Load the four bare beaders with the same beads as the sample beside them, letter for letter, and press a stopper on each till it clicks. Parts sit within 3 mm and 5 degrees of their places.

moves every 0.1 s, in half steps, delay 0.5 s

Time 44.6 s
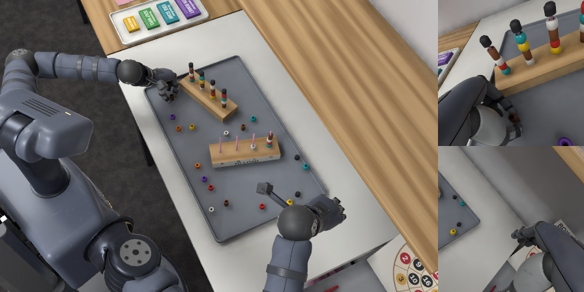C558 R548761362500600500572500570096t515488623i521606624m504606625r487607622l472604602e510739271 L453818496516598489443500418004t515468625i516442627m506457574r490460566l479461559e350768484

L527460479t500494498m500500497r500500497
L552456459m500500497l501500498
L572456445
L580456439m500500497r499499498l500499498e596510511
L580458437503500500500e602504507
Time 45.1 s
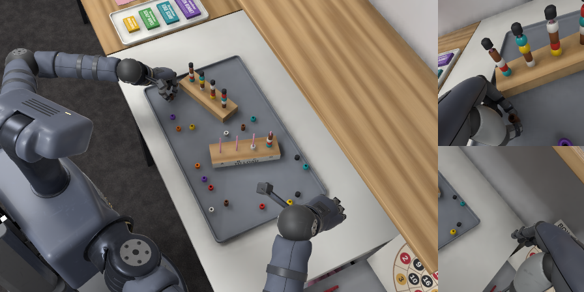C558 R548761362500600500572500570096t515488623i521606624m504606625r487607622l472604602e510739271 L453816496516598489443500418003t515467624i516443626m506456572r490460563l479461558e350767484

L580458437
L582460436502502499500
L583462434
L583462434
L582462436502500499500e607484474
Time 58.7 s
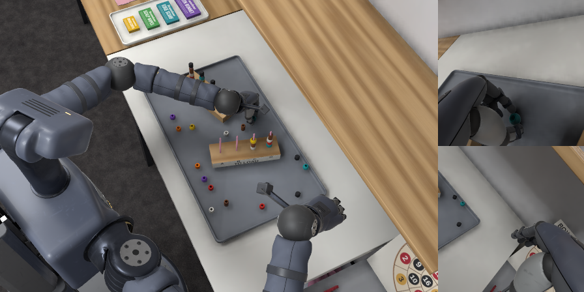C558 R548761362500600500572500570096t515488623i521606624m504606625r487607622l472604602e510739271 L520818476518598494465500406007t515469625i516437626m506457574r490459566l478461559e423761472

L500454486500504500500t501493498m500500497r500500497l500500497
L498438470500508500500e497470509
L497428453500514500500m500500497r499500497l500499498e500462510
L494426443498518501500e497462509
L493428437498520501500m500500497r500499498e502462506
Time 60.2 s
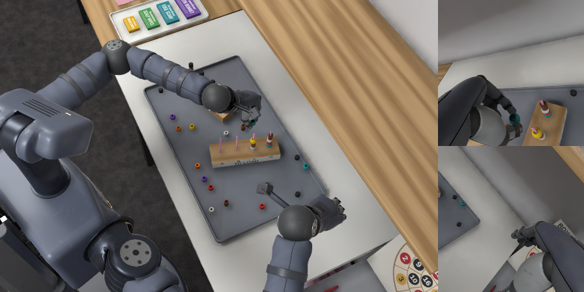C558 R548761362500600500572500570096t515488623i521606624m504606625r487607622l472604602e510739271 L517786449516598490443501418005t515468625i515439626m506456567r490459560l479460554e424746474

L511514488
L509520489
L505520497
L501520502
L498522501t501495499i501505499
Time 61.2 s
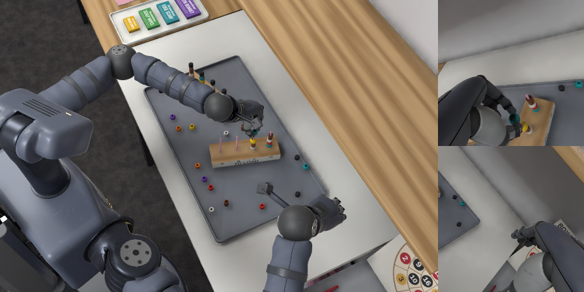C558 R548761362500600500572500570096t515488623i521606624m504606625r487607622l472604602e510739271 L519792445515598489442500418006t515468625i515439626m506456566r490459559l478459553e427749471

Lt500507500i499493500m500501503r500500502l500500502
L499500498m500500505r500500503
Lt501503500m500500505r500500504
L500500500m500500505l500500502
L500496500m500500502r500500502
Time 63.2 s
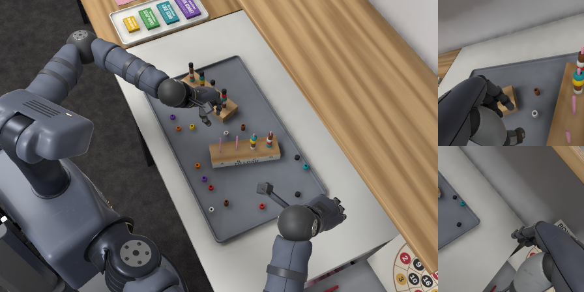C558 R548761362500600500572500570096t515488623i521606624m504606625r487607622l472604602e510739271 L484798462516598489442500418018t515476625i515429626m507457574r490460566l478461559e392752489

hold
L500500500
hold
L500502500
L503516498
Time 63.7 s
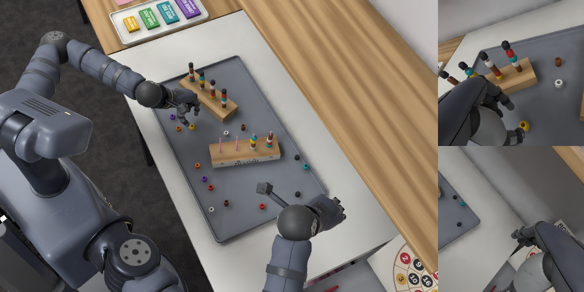C558 R548761362500600500572500570096t515488623i521606624m504606625r487607622l472604602e510739271 L470809468516598489442500418018t515476625i515429626m507457574r490460566l478461560e376756491

L505532497
L505538497
L502536499t500494499i501507499
L500526500t500493500i501508500
L500516500
Lt500496500i500505500
Lt500495500i501507500
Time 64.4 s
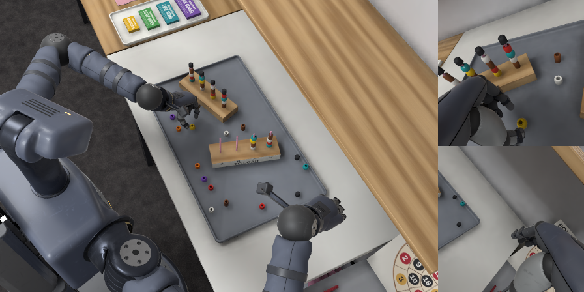C558 R548761362500600500572500570096t515488623i521606624m504606625r487607622l472604602e510739271 L471813468515598489442500418018t515476625i515429626m507457574r490460566l478461560e377759490

Lt500495500
Lt500497499i500504499
L500498500t500493497i500506497m500500497r500499498l501499498
L500486500r500500497
L503468498t500490498i501509498m500500497l501500497e505482504
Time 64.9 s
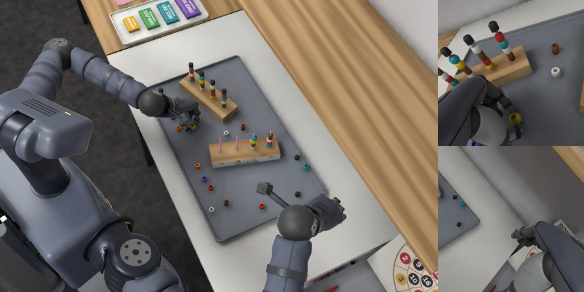C558 R548761362500600500572500570096t515488623i521606624m504606625r487607622l472604602e510739271 L471818467515598489442500418008t515470625i516438626m507457574r490460566l478461560e377761490

L521448485m500500497r500500497l500500498e529474504
L540436470e558472499
L557430460t501492498m500500497r500500497l500500498
L566428454
L571430451m500499498r500499498l501499498
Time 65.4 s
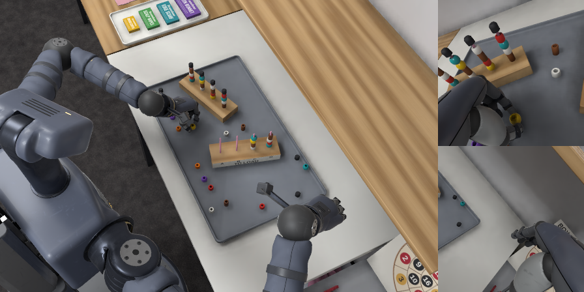C558 R548761362500600500572500570096t515488623i521606624m504606625r487607622l472604602e510739271 L471817468516598489442500418006t515469624i515439626m507457572r490459564l479460558e377761490

L574432448
L575440447e594468466
L574450448e587468464
Re500502500 L562466456502500499500e569478466
L544484469e548492471
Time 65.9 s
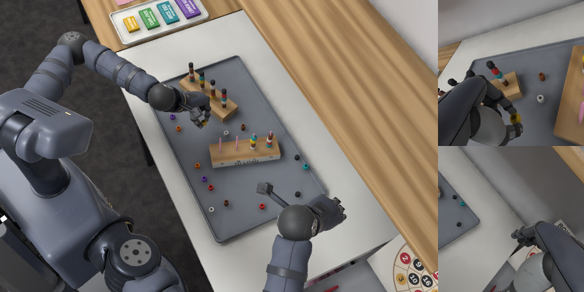C558 R548761362500600500572500570096t515488623i521606624m504606625r487607622l472604602e510739271 L483801460516598489442500418005t515468625i515440626m507457568r490460561l478460555e392754489

Re499496498 L524492486e524494486
hold
hold
hold
L505508494500500497500
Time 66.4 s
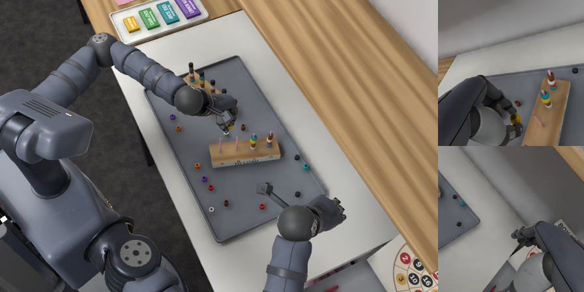C558 R548761362500600500572500570096t515488623i521606624m504606625r487607622l472604602e510738271 L503786445515598489442500418006t515468625i515440626m507456567r490459560l479459554e417746479

L510516490
L507520493500500497500
L502520499
L497522500
L498524501
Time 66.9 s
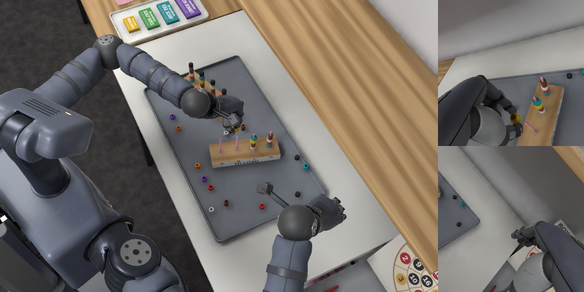C558 R548761362500600500572500570096t515488623i521606624m504606625r487607622l472604602e510739271 L505786444516598489442500418006t515468625i515440626m507456567r490459560l479459554e418746478

L500534500
L500546500
L500558500
L500564500t500494499i501507498e496526498
L500558500t500498499i500502499
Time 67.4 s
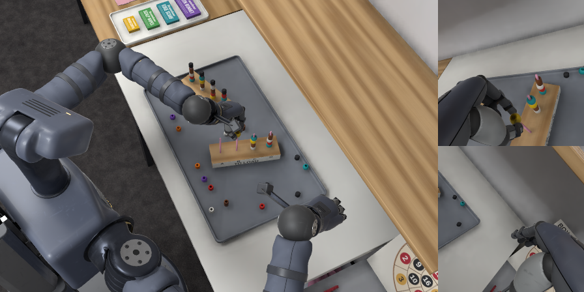C558 R548761362500600500572500570096t515488623i521606624m504606625r487607622l472604602e510739271 L506791443517598490442502418006t515468625i515440626m507456567r490459560l479459554e419750477

L500544500t500501500i500499500
L500528500t500502500i500498500
L500512500t500503500i499497500
L499504498t500504500i499496500
Lt500507499i499491499m500501503r500500502l500501502
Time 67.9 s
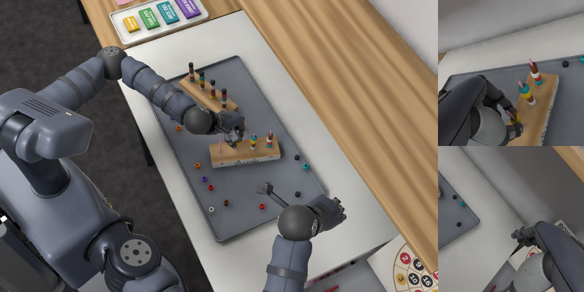C558 R548761362500600500572500570096t515488623i521606624m504606625r487607622l472604602e510739271 L506805443517598490442502418006t515469625i515440626m507456567r490459560l479459554e418757477

Lt500504499i500493499m500502504l500500503
Li500496499
L500494500m499501503r500500502l500500503
L500472500r500500502
L500446500m500499503r500501504l500501503
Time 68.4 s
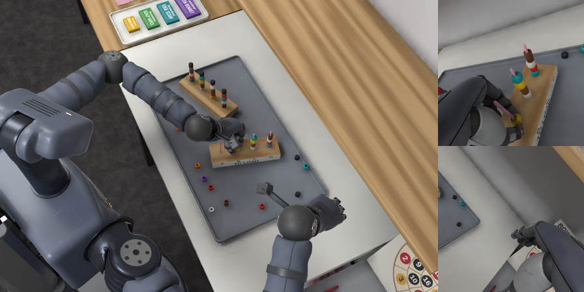C558 R548761362500600500572500570096t515488623i521606624m504606625r487607622l472604602e510739271 L506811443517598490442502418012t515473625i515436626m507456567r490459560l479459554e418760476

L498418501t500495499i500504499m500499502l501501501e505454507
L497404500t500498500i500502500m500499502l501501501e506444505
L491412487t500498500i500503500
L479438470t501495499i501506499m500499498r500499498l500500498
L466482451500500503500t500500501i500501500m500499500r500499500l499500500
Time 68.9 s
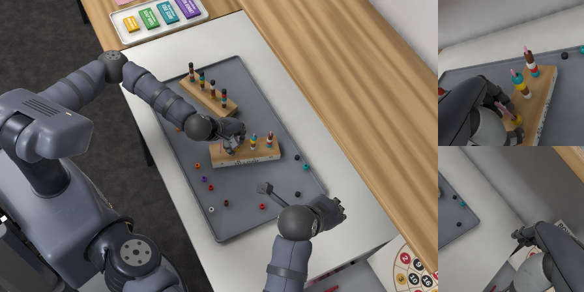C558 R548761362500600500572500570096t515488623i521606624m504606625r487607622l472604602e510739271 L506807443518598490442502418017t515476624i515430625m506458572r490459563l478460558e418757477

L455524436t500496499i500504499m500500499r500500499l500500499
L452554428t499503501i499497501m500500502r500500502l500500501e516530484
L454566430e516532484
L454570434500500503500r500500501
L458568439i500499500
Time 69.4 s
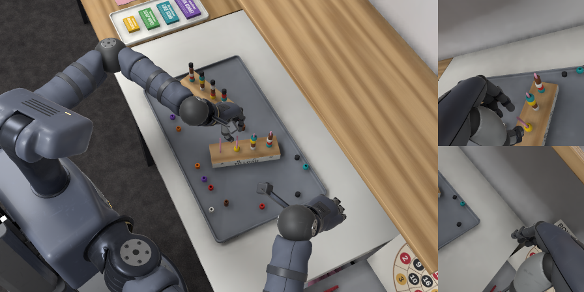C558 R548761362500600500572500570096t515488623i521606624m504606625r487607622l472604602e510739271 L503787439518598490442502418011t515471623i516435625m506456573r490460565l479461559e420748477

L467556452t500501500
L477540467
L489520484
L497506495
hold
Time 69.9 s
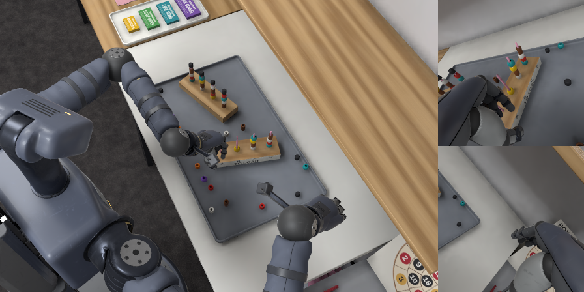C558 R548761362500600500572500570096t515488623i521606624m504606625r487607622l472604602e510739271 L491802421516598490442501418014t515474624i515432625m506456574r490460566l478461559e424758472

hold
L503516498
L505532497
L503540498
L502536499t500496500i500504500e497510500
L500526500t500495500i500505500e499506498
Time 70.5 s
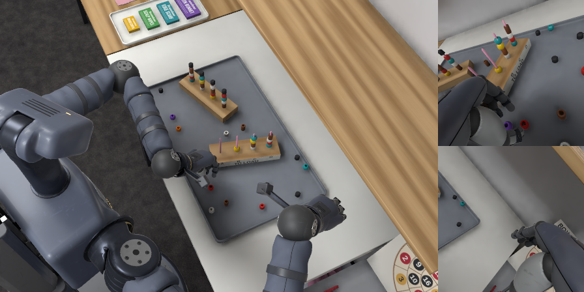C558 R548761362500600500572500570096t515488623i521606624m504606625r487607622l472604602e510739271 L486809415516598489442500418015t515474624i515432625m506456574r490460566l478461559e426762470

L500514500
Lt500496500i500505500
L500502500t500496500i500505500
Lt500496500i500505500
Lt501500500i500501500
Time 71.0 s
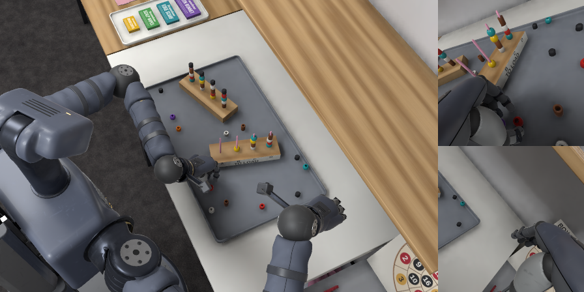C558 R548761362500600500572500570096t515488623i521606624m504606625r487607622l472604602e510739271 L487817414515598489442500418013t515473624i515434625m506456574r490460566l478461559e425766468

L500498500t501496498i501505498m500500498r500500499l501500499
L500486500t501495498i501506498m500500497r500500497l501500497
L501470502t500493498i501507498
L509452516i501505499m500500497r500500497
L518438533t500495499i500504499m500500497r500500497l500499498
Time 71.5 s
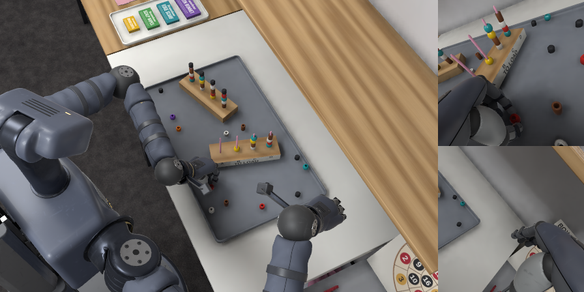C558 R548761362500600500572500570096t515488623i521606624m504606625r487607622l472604602e510739271 L487818414516598489442500418005t515468625i515439626m506456574r490460566l478461559e425766468

L528430551m500500497e487450526
L534426562502500499500r500499498e483444529
L536428565503500498500t502496499e483452524
L537432567e482460520
L539438570502500499500e481464518
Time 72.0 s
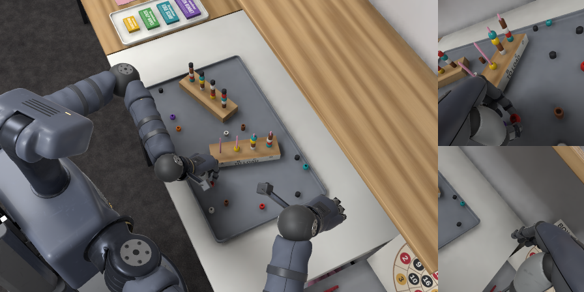C558 R548761362500600500572500570096t515488623i521606624m504606625r487607622l472604602e510739271 L489811416516598489442500418004t514467624i516440625m506456571r490460563l479461556e425761471

Re500502500 L539448570502500496500e483466517
L531468559
L523482543
L513492522
hold
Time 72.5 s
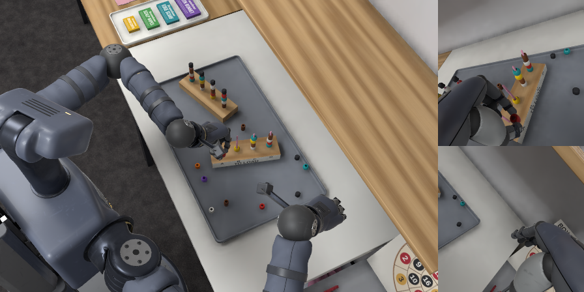C558 R548761362500600500572500570096t515488623i521606624m504606625r487607622l472604602e510738271 L497794431516598491442502418005t515468624i516440625m507456569r490459561l479460555e421751476

hold
L499500498
hold
L505508494
L509516489
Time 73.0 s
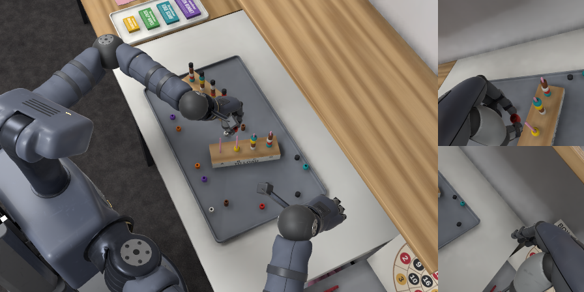C558 R548761362500600500572500570096t515488623i521606624m504606625r487607622l472604602e510739271 L505786445518598492442503418005t515468624i516440625m507456569r490459560l479460555e418746478

L509522491
L503520498
L500520500
L498522501
L498530501
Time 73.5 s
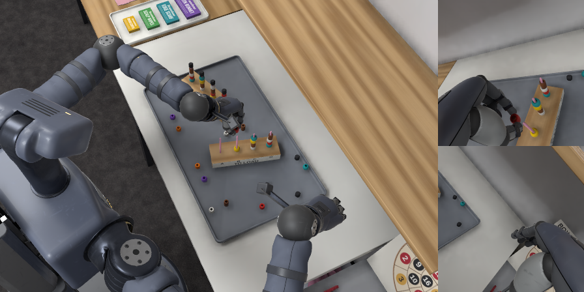C558 R548761362500600500572500570096t515488623i521606624m504606625r487607622l472604602e510739271 L506787443518598492442504418005t515468624i516440625m507456569r490459560l479460555e419747478

L500536500
L500546500e499516498
L500550500t500497499i500503499
L500544500t500499500i500501500
L499534498t500501500i500499500
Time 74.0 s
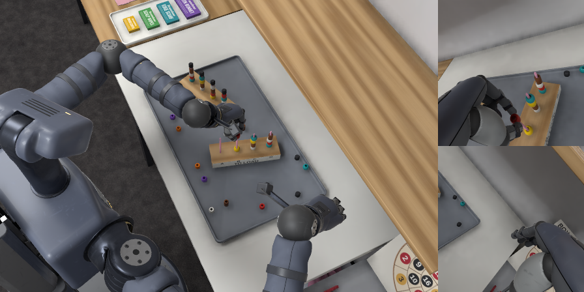C558 R548761362500600500572500570096t515488623i521606624m504606625r487607622l472604602e510739271 L506793443518598492442504418005t515468624i516440625m507456569r490459560l479460555e420750477

L499520498t500502500i499498500
L500512500t500503500i499496500
Lt500504500i499495500
Li500495500m500500501r500500501l500500501
Lm500500502r500500502l500501502
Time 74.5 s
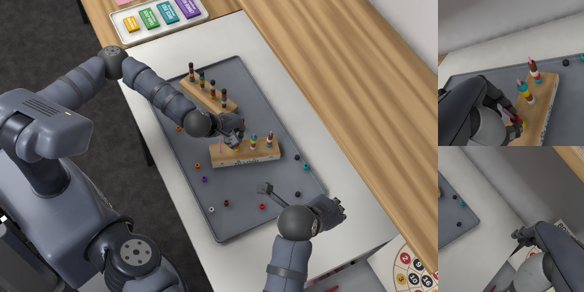C558 R548761362500600500572500570096t515488623i521606624m504606625r487607622l472604602e510739271 L506805443518598492442504418006t515469624i515440626m507456569r490459560l479460555e419756476

Ll500501503
L498494501m500500502r500500502
L498472501m500500502r499500502l500500502
L500446500m500500502l500500502
L499420496m500500502r500500502e507456503
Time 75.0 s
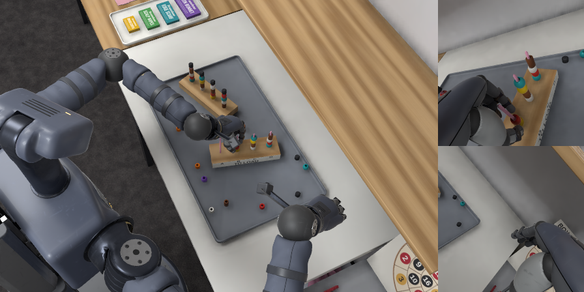C558 R548761362500600500572500570096t515488623i521606624m504606625r487607622l472604602e510739271 L506807443518598492442504418013t515473624i515434626m507456570r491459561l479460556e419757476

L496410488e510448500
L494436467m500500502
L490474444498500501500r500501501
L486514424
L484542414498500504500
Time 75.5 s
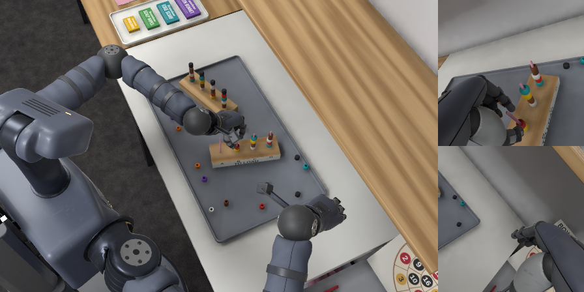C558 R548761362500600500572500570096t515488623i521606624m504606625r487607622l472604602e510739271 L506796443518598492442504418014t515473624i515433626m507456573r490459564l478461559e419752477

L481560411e540534460
L483564412498502501500e537532459
L484562414498502501500
L483556417498500501500
L485540433
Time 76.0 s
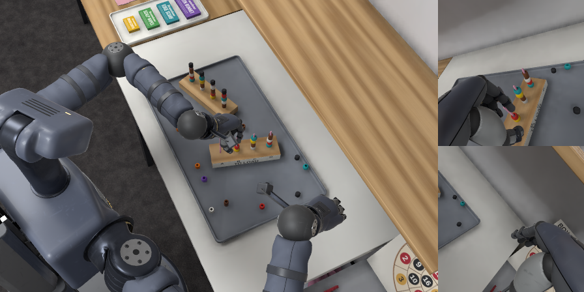C558 R548761362500600500572500570096t515488623i521606624m504606625r487607622l472604602e510739271 L503792427517598491442502418014t515473624i515433626m507456574r490460566l478461560e427750471

L490526451498500501500
L494512475
hold
hold
L503518500
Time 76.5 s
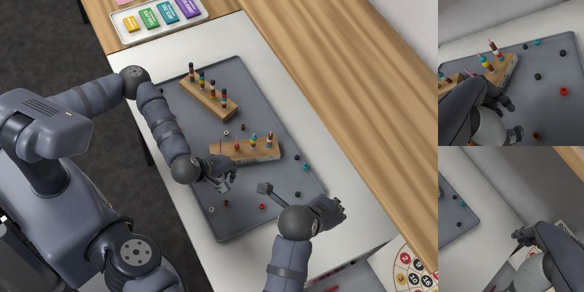C558 R548761362500600500572500570096t515488623i521606624m504606625r487607622l472604602e510739271 L499807405516598490442501418014t515473624i515433626m507456574r490460566l478461560e436760459

L505534497e495528493
L505540497e492544489
L502536499t500496500i500505500e487548492
L498526501i500506500e489534495
L498514501t500496500i500506500
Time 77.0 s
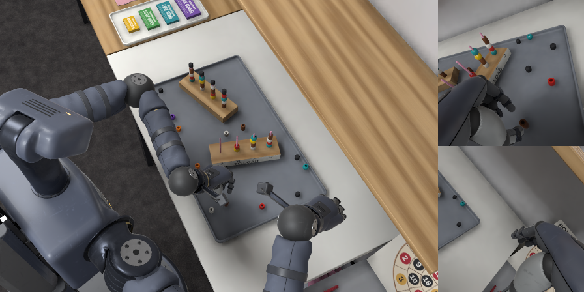C558 R548761362500600500572500570096t515488623i521606624m504606625r487607622l472604602e510739271 L498810402515598489442500418014t515473624i515433626m507456574r490460566l478461560e437762457

L500506500t500496500i500506500
Li501506500
L500500500t500496500i501506500
Lt500499500i500503499
L500498500t501495498i501507497m500500498r500500498l501500499
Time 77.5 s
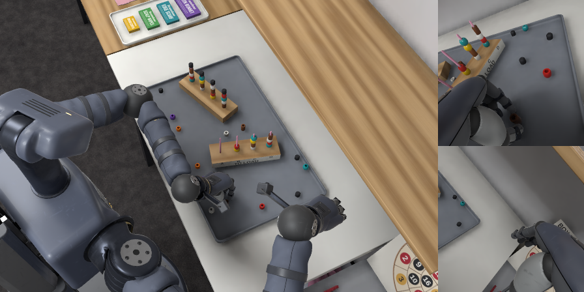C558 R548761362500600500572500570096t515488623i521606624m504606625r487607622l472604602e510739271 L499818401515598489442500419007t515470624i515439626m507456574r490460566l478461560e435771455

L500488500m500500497r500500497l501500497
L500474503t501492498i501507498
L503458518m500500497r500500497
L505446538t500493499m500500497r500500497l500500498
L507440556502500499500m500500497l500500498
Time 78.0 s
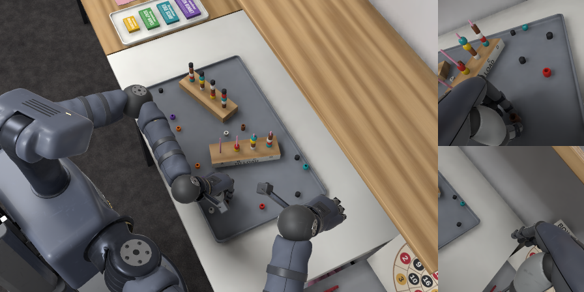C558 R548761362500600500572500570096t515488623i521606624m504606625r487607622l472604602e510739271 L499818401515598489442500419004t515468625i516443626m507456574r490460566l479461559e435771455

L509438569e478456545
L508438575502500499500m500500497r500499498l500499498e473456546
L508440578e467458547
L509446579502500499500
L511448582
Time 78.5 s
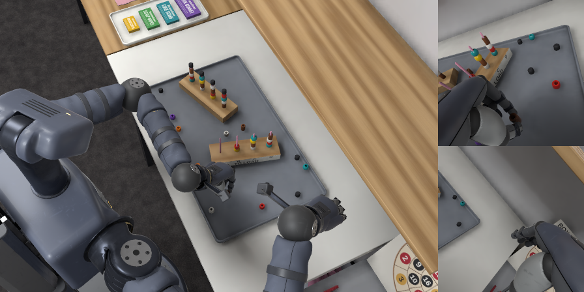C558 R548761362500600500572500570096t515488623i521606624m504606625r487607622l472604602e510739271 L500807408516598489442500418003t515467624i516443626m507456569r490460561l479461555e433765460

L511456582502500499500
L509464579502500499500
L509476565
L505488545500500497500
L504496524
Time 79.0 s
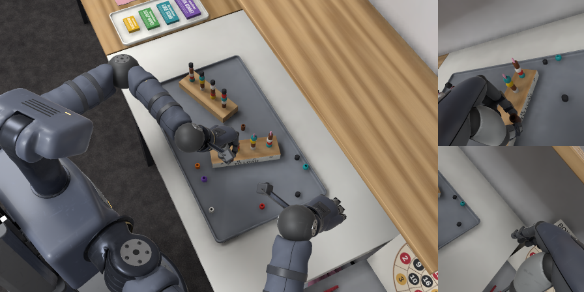C558 R548761362500600500572500570096t515488623i521606624m504606625r487607622l472604602e510739271 L503791429517598491442502419003t515467625i516443626m507456566r490459559l479460554e425755472

hold
hold
hold
L504508495
L510516493
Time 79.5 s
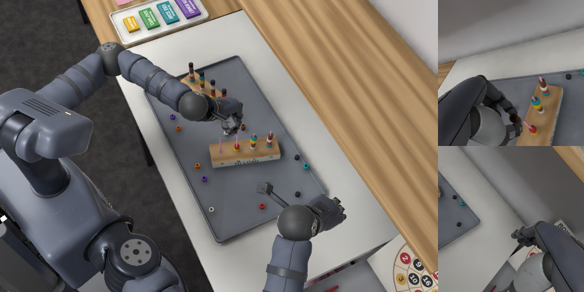C558 R548761362500600500572500570096t515488623i521606624m504606625r487607622l472604602e510739271 L504786444518598491442503419003t515467625i516443626m507456566r490459559l479460554e419752477

L508520494e507502495
L503520498
L500518500
L498522501
L498532501
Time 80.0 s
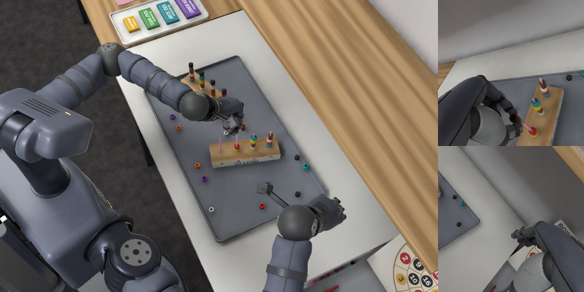C558 R548761362500600500572500570096t515488623i521606624m504606625r487607622l472604602e510739271 L506787444518598491442503419003t515467625i516443626m507456566r490459559l479460554e419753477

L500544500t501495499i501505499r500499500
L500548500t500498500i500502500
L500542500t500501500i500499500r500501500
L498528501t500502500i500498500r500501500
L500514500t500504499i500497499
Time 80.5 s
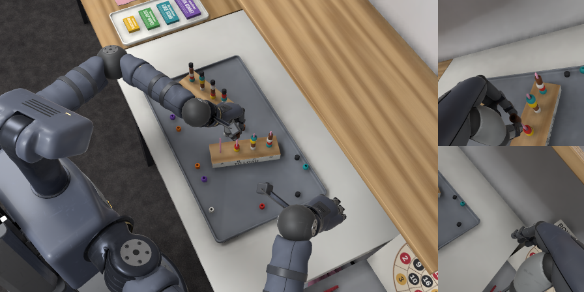C558 R548761362500600500572500570096t515488623i521606624m504606625r487607622l472604602e510739271 L506792443518598491442504419003t515467625i516443626m507456566r490459559l479460554e419755477

Lt500504500i499496500
Lt500507500i499490500m500501503r500500502l500500502
Lt500503500i499492500m500500505r500500504
hold
Lm499500505r500500504l500500502
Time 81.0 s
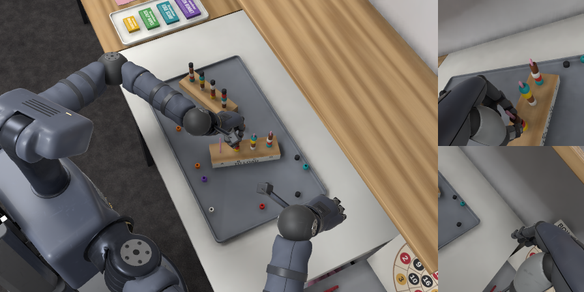C558 R548761362500600500572500570096t515488623i521606624m504606625r487607622l472604602e510739271 L506803443518598491442504419006t515470625i516441626m507456566r491460559l479460553e418761476

L499496498m499500502
L499476498m500500502l500500502
L498456501m500500501r499500502l500500502e503470505
L493450515l501501503
L486460532500500503500
